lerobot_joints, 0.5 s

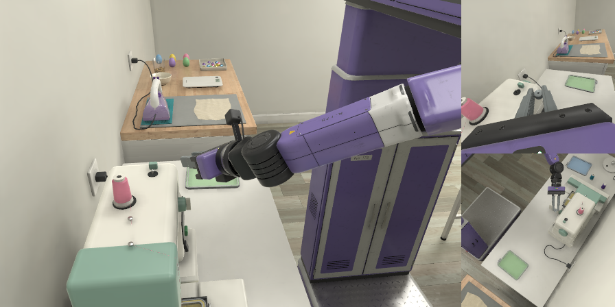R joints 60 115 134 76 135 -28 -71, 167 -747 1120, -75 -51 -42, -57 82 0, 20. Torso joints 425. Camera 866 -735 1537, -86 10 -50, 11 99 0
{"j1.pos": 60.4, "j2.pos": 115.1, "j3.pos": 134.1, "j4.pos": 76.2, "j5.pos": 134.8, "j6.pos": -27.8, "j7.pos": -70.7, "grip.pos": 18, "t1.pos": 425.1}

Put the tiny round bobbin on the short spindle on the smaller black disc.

{"j1.pos": 74.1, "j2.pos": 106.7, "j3.pos": 142.9, "j4.pos": 42.8, "j5.pos": 145.2, "j6.pos": -43.7, "j7.pos": -89.7, "grip.pos": 0, "t1.pos": 424.7}
